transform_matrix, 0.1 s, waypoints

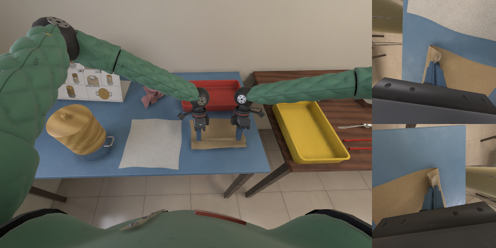R 547 -261 41, -47 -1 -88, -88 -4 47, 2. L 539 -63 50, -42 -2 -91, 91 4 -42, 2. Base. Head 0 55. Camera 137 -4 753, 57 0 -82, 0 -100 0
right matrix: 0.039 -0.880 -0.473 0.547 -0.999 -0.037 -0.014 -0.261 -0.005 0.473 -0.881 0.041; gripper: 0.002
left matrix: -0.046 0.905 -0.422 0.539 0.999 0.040 -0.023 -0.063 -0.004 -0.423 -0.906 0.050; gripper: 0.002
base: 0.000 0.000 0.000
head: 0.002 0.959

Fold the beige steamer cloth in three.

right matrix: 0.045 -0.828 -0.559 0.559 -0.999 -0.041 -0.020 -0.261 -0.007 0.559 -0.829 0.025
left matrix: -0.046 0.855 -0.517 0.554 0.999 0.040 -0.023 -0.061 0.001 -0.518 -0.856 0.036; gripper: 0.001
base: 0.000 -0.001 0.000
head: 0.015 0.959
